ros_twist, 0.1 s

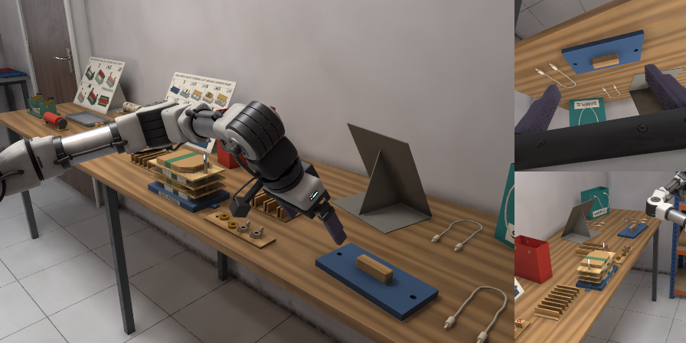R 559 -538 201, 54 -15 -83, 28 96 0, 106. Base. Camera -11 -850 550, 74 56 -37, 60 -80 -1

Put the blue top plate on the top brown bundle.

twist: {linear: {x: 0.049, y: -0.015, z: -0.033}, angular: {x: 0.00, y: 0.00, z: 0.00}}
gripper: {position: 0.106}
cmd_vel: {linear: {x: 0.000, y: 0.000}, angular: {z: 0.00}}
